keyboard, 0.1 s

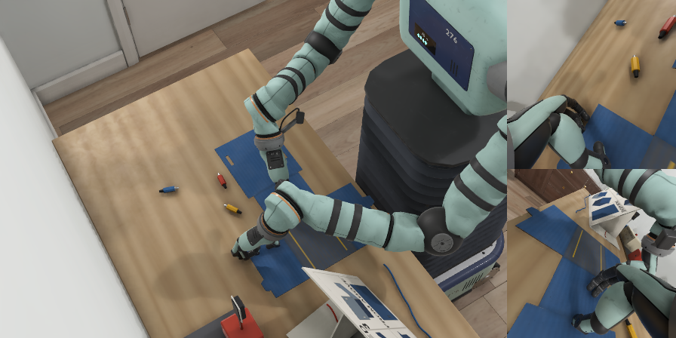R -16 1269 772, 0 100 0, 15 0 -99, 40, tips 13 13 104, 18 66 105, 4 64 105. L -68 1279 619, 16 99 4, 95 -17 26, 24, tips 13 -15 90, 13 -66 92, 5 -37 63. Base. Camera 2042, -5 84 55, 100 6 0

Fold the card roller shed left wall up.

R> f1 s1 x1 L> x15 index 0 1 0
